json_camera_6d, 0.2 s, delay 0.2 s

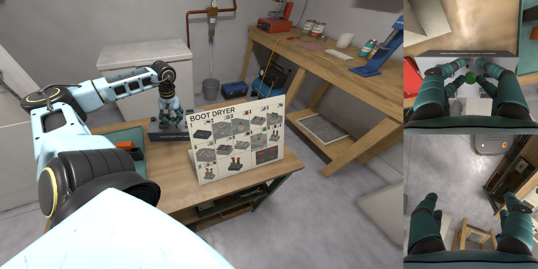R 414 200 210, 0 67 75, -74 -50 45, 112, tips 19 -66 131, 19 66 131, -19 66 131, -19 -66 131. L -133 -63 666, -1 67 74, -100 2 -3, 16, tips 19 16 131, 19 -16 131, -19 -17 131, -19 17 131. Base. Head 42 48. Camera 604, 0 -67 -75
{"right": {"position": [0.414, 0.200, 0.210], "rotation": [-0.671, 0.552, -0.495, -0.742, -0.500, 0.447], "gripper": 0.112, "thumb": [0.019, -0.066, 0.131], "index": [0.019, 0.066, 0.131], "middle": [-0.019, 0.066, 0.131], "ring": [-0.019, -0.066, 0.131]}, "left": {"position": [-0.133, -0.063, 0.666], "rotation": [0.032, 0.744, -0.667, -0.999, 0.018, -0.027], "gripper": 0.016, "thumb": [0.019, 0.016, 0.131], "index": [0.019, -0.016, 0.131], "middle": [-0.019, -0.017, 0.131], "ring": [-0.019, 0.017, 0.131]}, "base": [0.000, 0.000, 0.000], "head": [0.734, 0.839]}

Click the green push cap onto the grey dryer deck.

{"right": {"position": [0.414, 0.200, 0.210], "rotation": [-0.671, 0.553, -0.494, -0.741, -0.500, 0.447], "gripper": 0.112, "thumb": [0.019, -0.066, 0.131], "index": [0.019, 0.066, 0.131], "middle": [-0.019, 0.066, 0.131], "ring": [-0.019, -0.066, 0.131]}, "left": {"position": [-0.126, -0.044, 0.693], "rotation": [0.032, 0.750, -0.661, -0.999, 0.023, -0.022], "gripper": 0.017, "thumb": [0.019, 0.017, 0.131], "index": [0.019, -0.017, 0.131], "middle": [-0.019, 0.002, 0.124], "ring": [-0.019, -0.002, 0.123]}, "base": [0.000, 0.000, 0.000], "head": [0.734, 0.839]}
